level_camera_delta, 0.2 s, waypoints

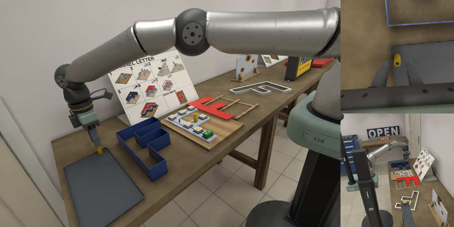R -300 309 476, 0 100 0, 62 0 -78, 34. Camera 1148, -6 44 89, 99 12 0

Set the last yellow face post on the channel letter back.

R500509500
